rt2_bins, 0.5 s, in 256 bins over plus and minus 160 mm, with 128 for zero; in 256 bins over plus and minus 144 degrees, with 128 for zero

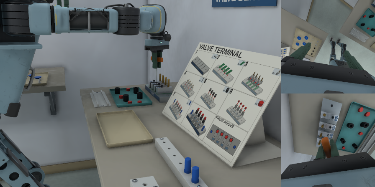R 631 -115 136, -1 0 -100, -98 -20 1, 15. L 330 279 391, 0 0 -100, 0 -100 0, 110. Base. Camera -84 -1206 381, 48 83 -28, 87 -50 -1

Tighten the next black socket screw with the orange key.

0 128 128 127 128 128 72 255 128 128 128 128 128 128 0 128 128 128
